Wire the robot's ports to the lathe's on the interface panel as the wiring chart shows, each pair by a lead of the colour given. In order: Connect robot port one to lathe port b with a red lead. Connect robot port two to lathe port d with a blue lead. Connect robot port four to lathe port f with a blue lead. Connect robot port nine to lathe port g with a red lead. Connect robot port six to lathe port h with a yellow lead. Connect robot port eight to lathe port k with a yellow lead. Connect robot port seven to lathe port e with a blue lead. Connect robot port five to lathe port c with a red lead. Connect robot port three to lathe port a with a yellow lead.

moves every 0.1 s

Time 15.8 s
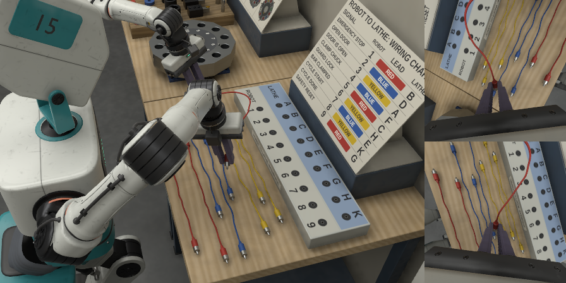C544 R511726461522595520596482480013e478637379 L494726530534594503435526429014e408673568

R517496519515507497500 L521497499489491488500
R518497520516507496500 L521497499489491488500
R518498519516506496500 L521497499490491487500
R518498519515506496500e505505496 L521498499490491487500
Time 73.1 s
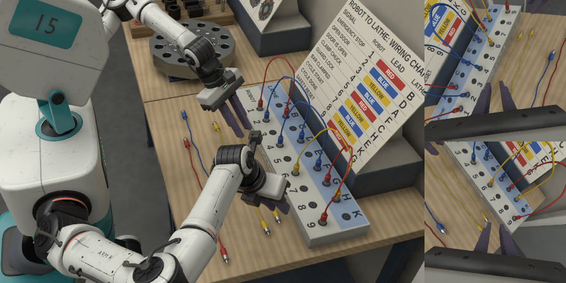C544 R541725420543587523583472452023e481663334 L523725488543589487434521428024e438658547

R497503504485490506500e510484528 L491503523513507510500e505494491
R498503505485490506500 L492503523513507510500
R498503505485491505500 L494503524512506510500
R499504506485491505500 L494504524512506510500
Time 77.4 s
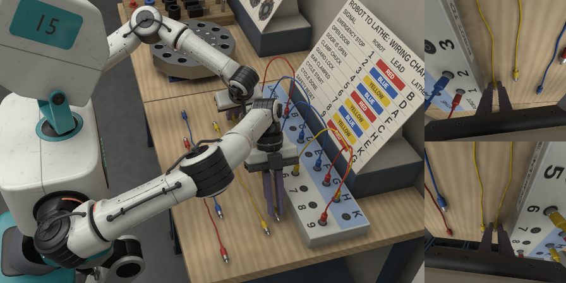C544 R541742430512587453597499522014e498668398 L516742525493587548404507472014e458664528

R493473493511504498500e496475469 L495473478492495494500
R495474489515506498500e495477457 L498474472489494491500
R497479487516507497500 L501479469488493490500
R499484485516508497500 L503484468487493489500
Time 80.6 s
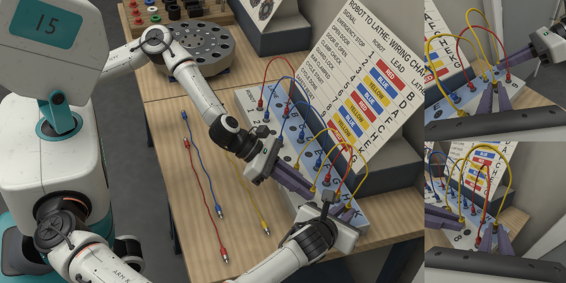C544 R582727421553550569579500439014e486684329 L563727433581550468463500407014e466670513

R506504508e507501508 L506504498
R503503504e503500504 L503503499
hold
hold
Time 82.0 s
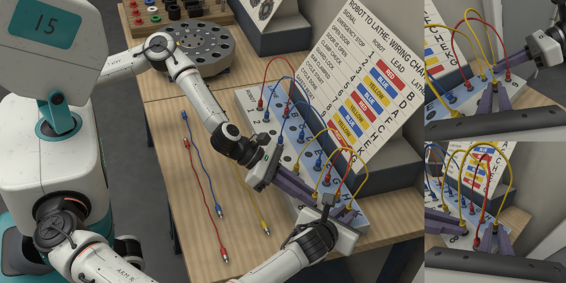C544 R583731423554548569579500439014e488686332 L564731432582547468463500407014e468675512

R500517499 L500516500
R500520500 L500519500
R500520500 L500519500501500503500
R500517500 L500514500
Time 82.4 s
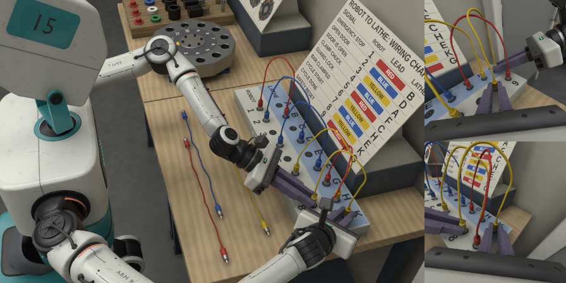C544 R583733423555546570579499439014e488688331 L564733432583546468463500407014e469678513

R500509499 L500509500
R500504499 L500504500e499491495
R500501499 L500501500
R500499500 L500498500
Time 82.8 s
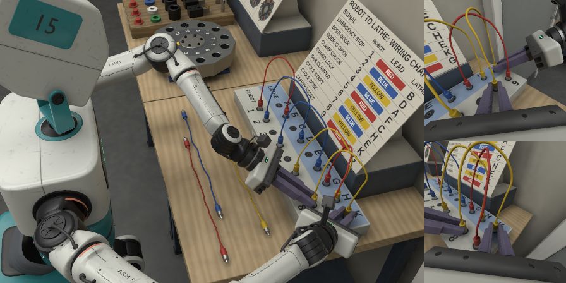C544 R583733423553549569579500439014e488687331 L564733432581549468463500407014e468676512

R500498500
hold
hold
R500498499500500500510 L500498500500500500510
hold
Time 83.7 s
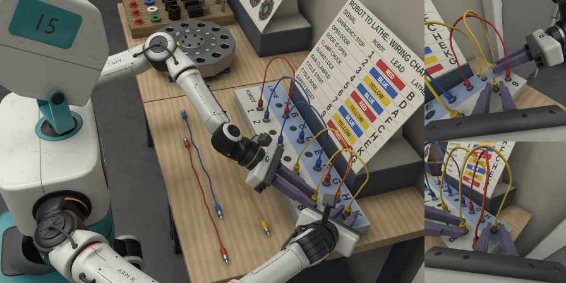C544 R583732422553549569579500439024e488686332 L564732432581549468463500407024e468675511

hold
R498498498 L497497501
R495493494 L494493503
R490489487 L490489504
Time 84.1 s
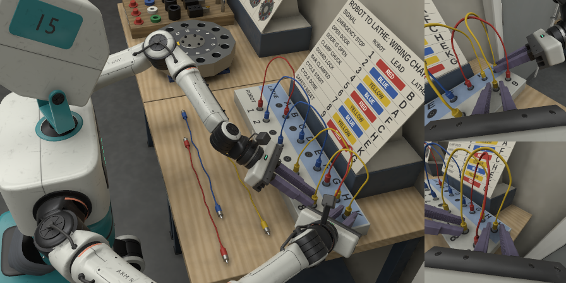C544 R582731421553549569579500439024e487685330 L563731432581549468463500407024e467674512

R485487481 L486487505
R481488476 L485487507
R478490473 L484491507e492489511
R476493470 L484494506e493491510
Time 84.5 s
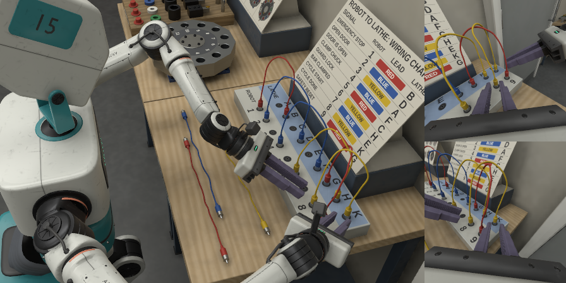C544 R574726411553549569579500439024e477686321 L556726435581549468463500407024e464669518

R474496468 L484496507e493493511
R471497470497498501500 L480497512503502502500e489486513
R467498473492496502500 L475498519507504506500e483477515
R468498482487494502500 L471498526510505509500e477469514
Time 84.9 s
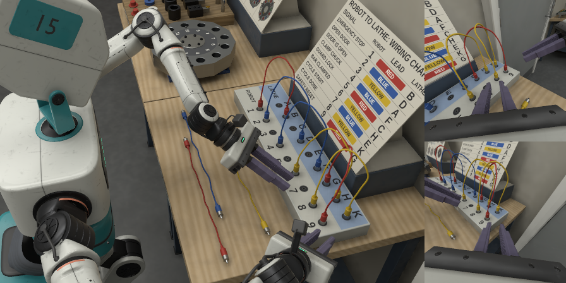C544 R561724398551553567581498441024e464690311 L547724441578554468461503408024e459663524

R471500492485492503500 L470500529512506511500e473466511
R475500501483492504500 L471500532512507512500e473470511
R477500506483492504500 L472500532512508512500e475479514
R478500510483493504500 L472501533513508512500
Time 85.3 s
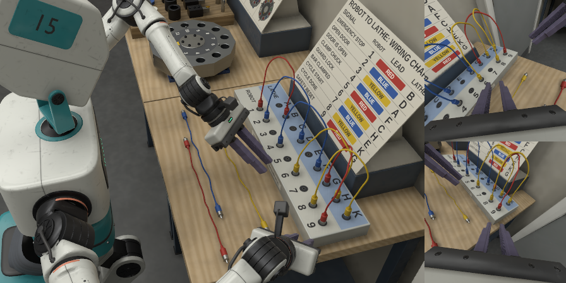C544 R549724397541571558587488452024e464687311 L534723454565570472450512414024e448650530

R479502512483493504500 L473503533513508512500
R480502514483492504500 L473503533513508512500
R480502514483492503500 L474503534513507512500
R479503515484492503500e517474520 L474502534513508512500
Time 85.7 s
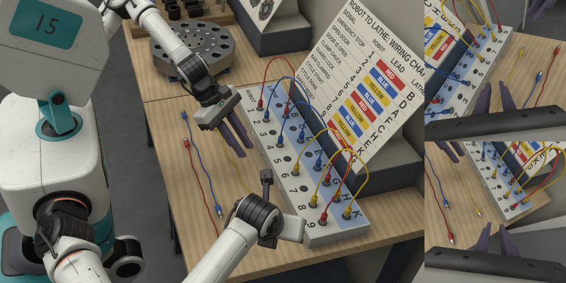C544 R540725402532586541592482466024e471679318 L522724469549585481439518423024e441650538

R479503516484493504500 L474503534513508513500
R480503517483493504500 L475504535513507512500
R481503517483492503500 L476504535513507512500e493497504
R480503517484492503500 L475503535513508512500
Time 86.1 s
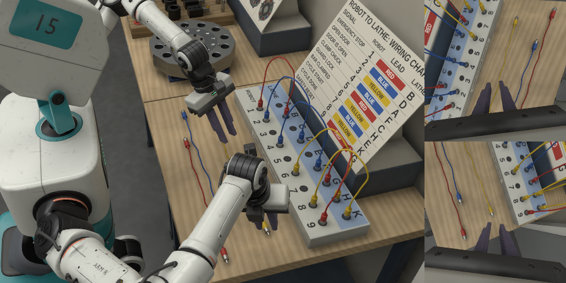C544 R531726410524595521596480482024e479666330 L511726484531595493427520435024e437650542

R480503517484493504500 L476502535513508512500
R480503518484493504500 L476504535513507512500
R481503519484492503500 L476505535513507512500
R481504518484492503500 L476504535513507512500
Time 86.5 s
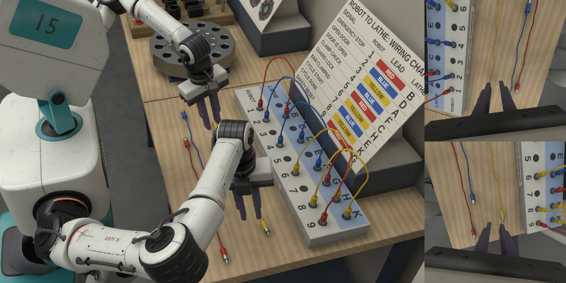C544 R522727417518598499598482498024e486657347 L500727500514599509416517448024e435650544

R480505518484493504500e509483549 L476504535513507512500e497496498
R481506519484493504500 L477505534513507511500
R481506518484493503500 L477506533514507511500
R481508518484493503500 L477508533513507512500
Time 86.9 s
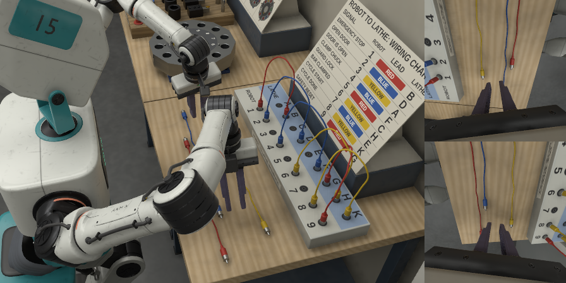C544 R514730426514596476599489513024e490651370 L489730515500596528409511460024e434649544

R482510518484492503500 L478510533513507512500
R484512517485493503500 L480512530512507510500
R486514514488494503500 L483514524510506508500e503501499
R490515509492496502500 L488514516507504506500
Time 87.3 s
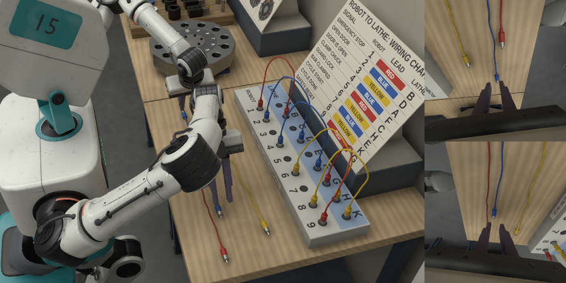C544 R506735433513589456597498525024e491653391 L480735528489589545404502471024e434651545

R495514504495498501500 L494513509504502504500
R498509502498499500500 L498509504
R499504501 L499504501
hold
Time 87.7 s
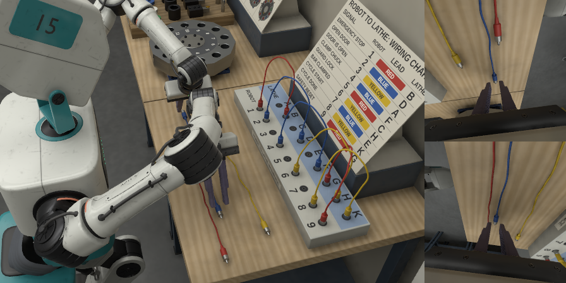C544 R505739434514587452596500527024e492655396 L479739531486587548404500473024e436652544

hold
hold
R500504500 L500505500500501500500
R500509500 L500510500e505509504
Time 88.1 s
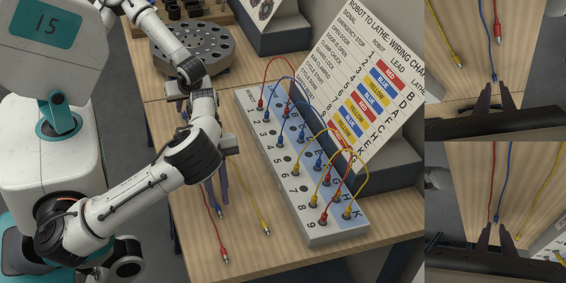C544 R505740434514587452596500527024e492656396 L479740531487587548404500474024e436652545

R500513500 L500513500e506515507
R501514500 L500514500e506512505
R500511500 L500511500e504507502
R500506500 L500507500
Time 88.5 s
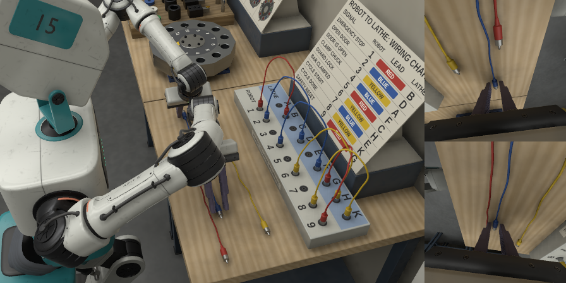C544 R505745434514587452596500527024e493658397 L479745531487587548403500474024e438657547

R500503501
hold
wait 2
R500500500500500500476 L500500500500500500476
hold
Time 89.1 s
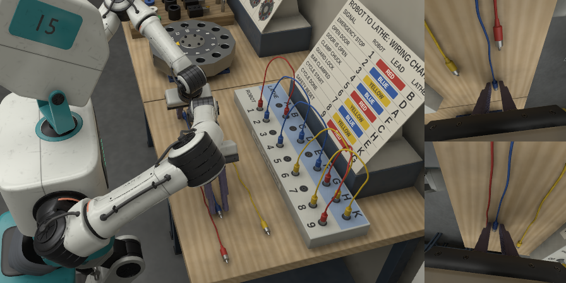C544 R505746434514587452596500527024e493659397 L479746531487587548403500474024e439657547

hold
hold
hold
hold
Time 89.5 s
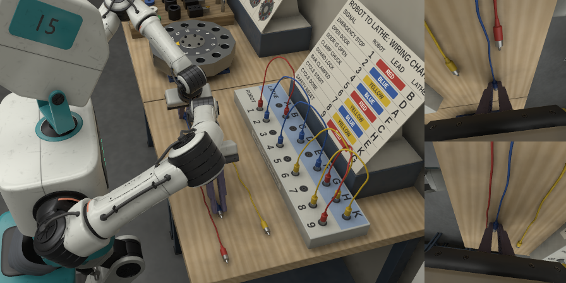C544 R505746434514587452596500527013e493659397 L479746531487587548403500474014e439657547

R500495500500501500500 L501495499
R500487502501501500500 L502487496499499499500
R502479503505502499500 L505479492497497495500
R505474502510505497500 L509474487494494491500
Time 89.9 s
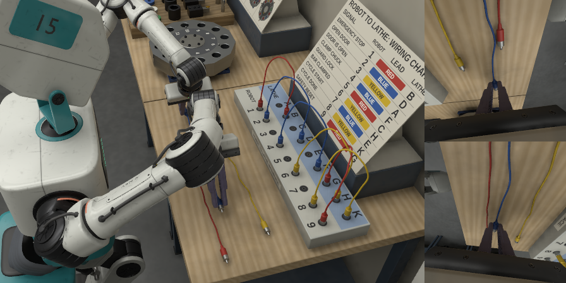C544 R506739435513589457597497524013e492656395 L480739528490589545405504471014e437655547

R508475501513507496500 L512475484492491489500
R510480500514508497500e495487468 L514480483491490488500
R511485499515508497500 L515485483490491488500
R512488499515508496500 L516488482490491488500
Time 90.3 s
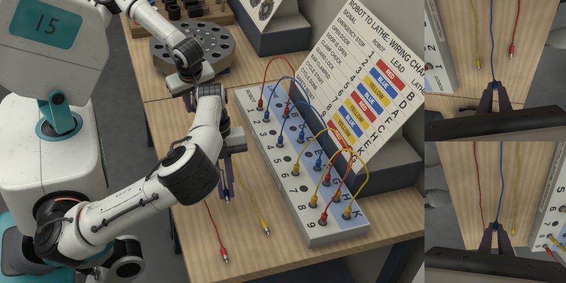C544 R510731435514596476599488510013e490651381 L487731520501595531412516456014e431653549

R513490498515508496500 L518491481490491488500
R514492497514507496500 L518493481491491487500e494497501
R515494497514507496500 L519494480491490487500
R515495497515508496500 L519495480490490488500
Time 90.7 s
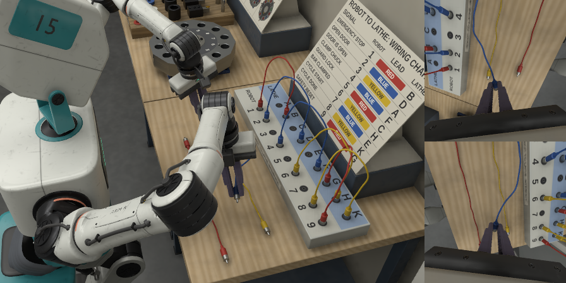C544 R516727434519598496598481495013e489651366 L495727512516597519424524440014e429652549

R515496497515508496500 L519496481490491488500
R515496496515507496500 L519497481490491487500
R515496497515507496500 L520497480490491487500
R516497497515508496500 L521497480491491487500
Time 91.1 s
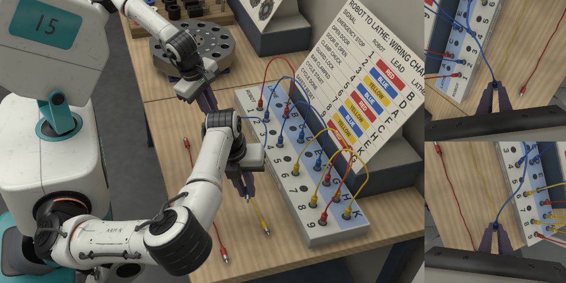C544 R523726433526595516595478479013e487655351 L504726503533594508438528426014e429653551

R516498497514508496500 L520497480491491487500
R516498497514507496500 L520497480490491487500e501498498
R516497498515507496500 L521497481490491488500e502497496
R516497499515508496500 L521497481490491488500
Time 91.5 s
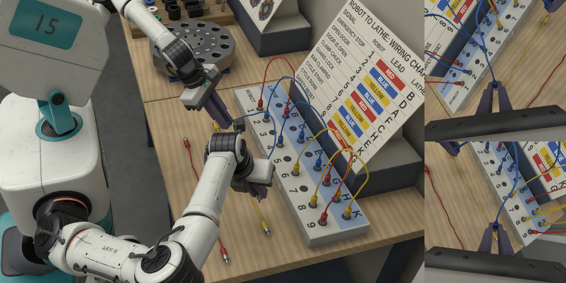C544 R531725432534588534591479463013e484662339 L513725494550587500455526415014e430652549

R516498499515508496500e491512479 L521498481490491487500
R517498499515507496500 L522498482490490487500
R518498500515507496500 L523498482491490487500
R518499501515508496500 L523499482491491487500
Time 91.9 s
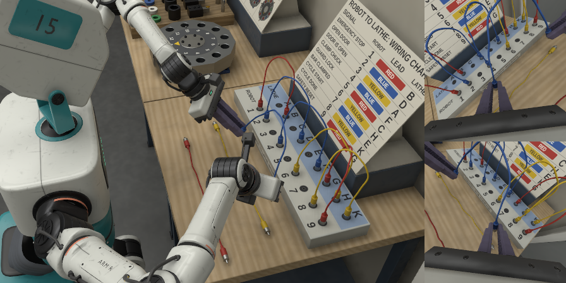C544 R538724431543576548584484448013e481668330 L523724486566575497473520406014e434652546

R518499503515508496500 L523500484490491487500
R517500504514508496500 L524500485490490487500
R517501504514508496500 L526500486490490487500
R516501505515507496500 L527500488490491487500
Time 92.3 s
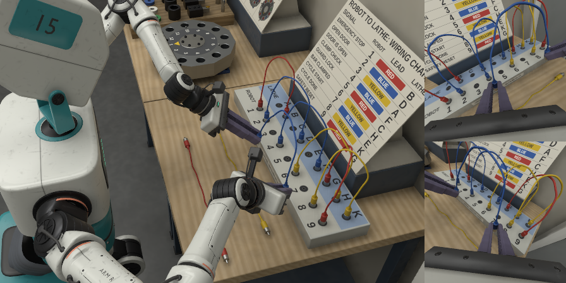C544 R546724433554562557576493436013e480675326 L534724479579561498490509401014e443656542

R516501508514507496500 L530500490491492488500e522516489
R517501510512506496500 L535501492492492490500e523516486
R516501512508504497500 L539502495495494493500e521516485
R515502513504502499500 L539502498e517513486
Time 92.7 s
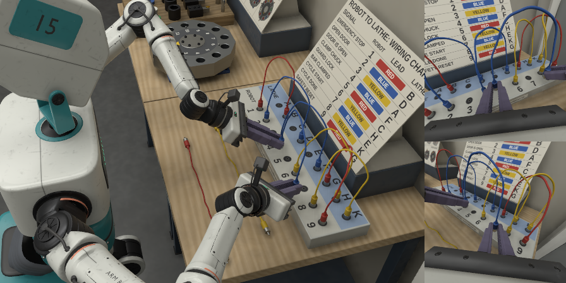C544 R553725438561550562571500430013e483680327 L550725476586550501501500400014e453664536

R513502513 L537502500e514510487
R512503512 L534503500e512509488
R511504510 L530505500e511509488
R510505508 L523505501e508508491
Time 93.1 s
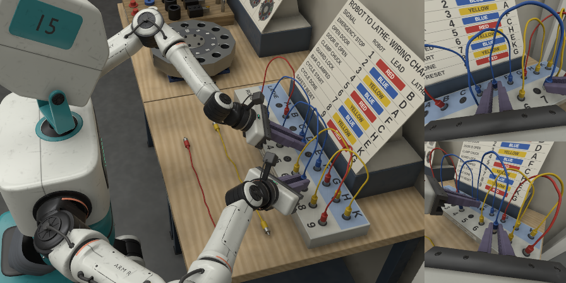C544 R558726443561550562571500430013e488680333 L564727476587550501501500400014e459668530

R507505506 L516504501e506506494
R505504504 L510504501e504505497
R503502503 L505502501e502503498
L502501500e500501500
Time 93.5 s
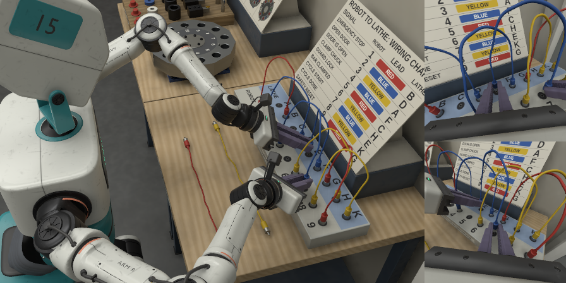C544 R560728445561550562571500430013e490680336 L568728477587550501500500400014e461670528

R500500500
hold
hold
hold
R499503500 L499502500499500499500
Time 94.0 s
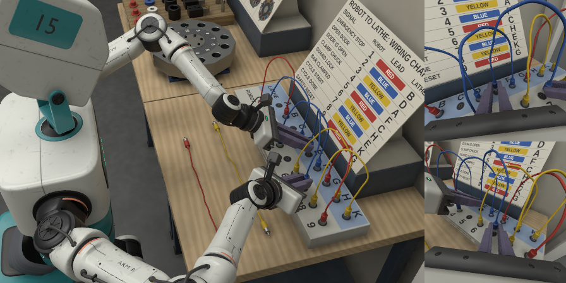C544 R560728445561550562571500430013e490680336 L568728477587550501500501400014e461670528

R499506500 L499504500499500498500
R500507500 L500506500500500498500
R500508500 L500507500
R500510500 L500509500
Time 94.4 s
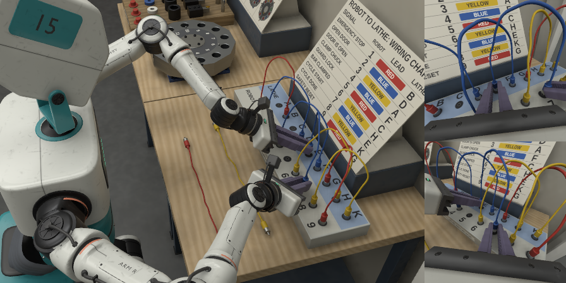C544 R560730445561549562571500430013e490682336 L568730477588547501501500400014e461672528

R500514499 L500513500
R500517499e502504502 L500516500
R500520499e502503502 L500519500
Re502503502 L500519499
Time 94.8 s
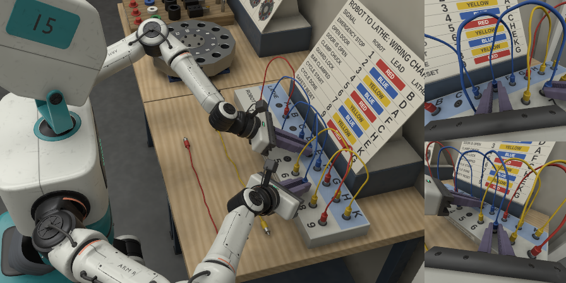C544 R560732445562547563571499430013e490685335 L568732477589545501501500400014e462675529

L500516499
R500510499 L500509500
R500504499 L500504500e499493497
R500501499 L500501500
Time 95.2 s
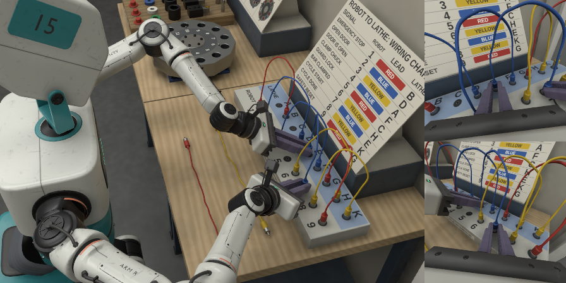C544 R560733445562548562571500430013e490684335 L568732477588547500500500400014e462674529

R500499499 L500498500
hold
hold
R499498499499500500510 L499498499500500500510
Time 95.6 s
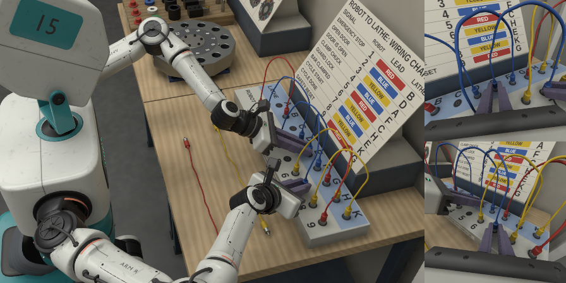C544 R560733445561550562571500430013e490683336 L568732477588548500500500400014e462673528

hold
R499498499500500500500
hold
L500500501
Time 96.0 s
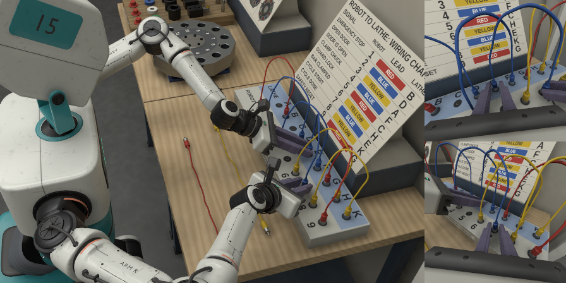C544 R560732445561550562571500430023e490683336 L568732476588548500500500400024e462673528

R500500499
R500500499 L500500501
R497496497 L495496500
R494491494 L490492500
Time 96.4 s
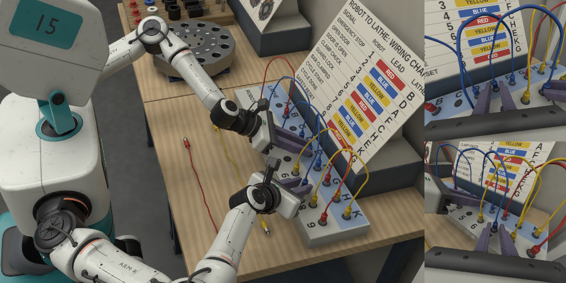C544 R560732444561550562571500430023e490682335 L567731477588548500500500400024e461672529

R490487491 L481488500
R487486488 L472486500
R486488486 L465488500e485485514
R487492486 L461492500e484485513
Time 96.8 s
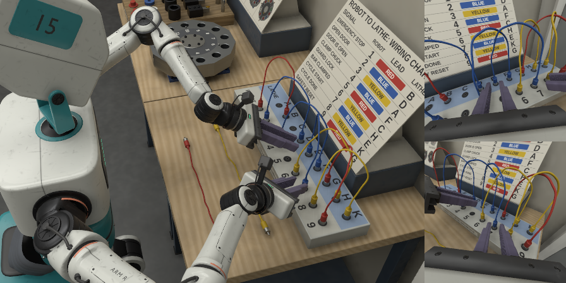C544 R554726439561550562571500430023e484681329 L556725477588548500500500400024e456667534

R487496486497498501500e487493488 L459496501502502503500e482484513
R486497485493496502500 L459498503505504506500e481482512
R486497487489495503500 L464499504507506510500e480480509
R487500488485493504500 L471500504509509513500e480479505
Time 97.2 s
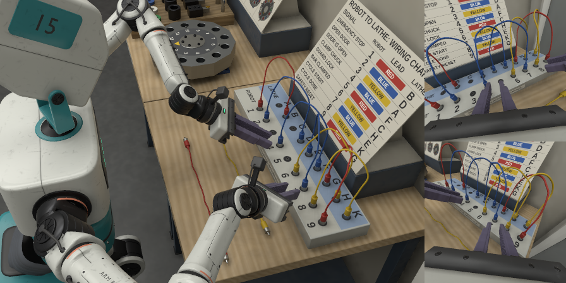C544 R548724433557557559575495433023e479676325 L538724477584555498494506400024e447659539

R488500489484492504500 L476500504510510513500e481479503
R487499488485492504500 L477500505510510513500
R485500487485492504500 L477500505510510514500
R484501487484492505500 L478500506510509514500
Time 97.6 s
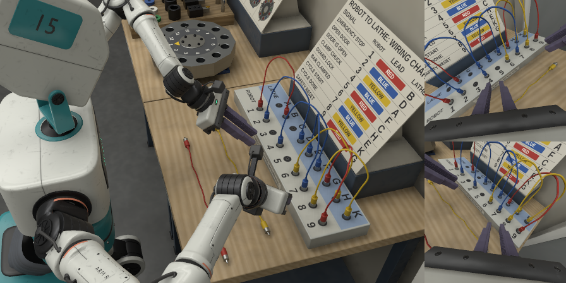C544 R542724427546573550583485446023e478671326 L528724480571571496477518404024e440652541

R484501487484492505500 L478501507510509513500
R484501488485492504500 L478502508510510513500
R484501488485493504500 L478502508510510513500
R484502487484493504500 L478502508510510514500
